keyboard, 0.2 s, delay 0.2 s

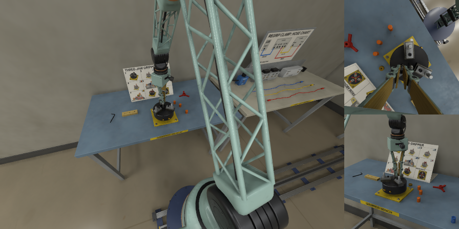R -73 599 693, 0 100 0, -45 0 -89, 11. Camera 745, 0 74 67, 100 0 0

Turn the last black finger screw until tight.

> a1 s2 e11 x10
